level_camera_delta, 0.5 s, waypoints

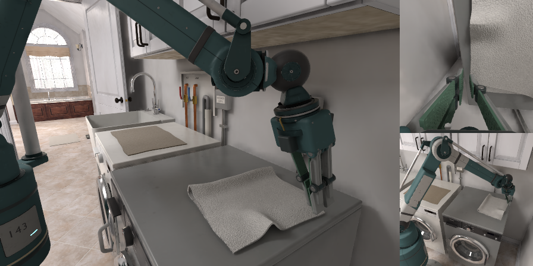R 271 286 452, 30 95 -3, -40 16 90, 17. Camera 1200, 0 26 96, 100 1 0

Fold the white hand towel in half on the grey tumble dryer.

R462484488480414501564
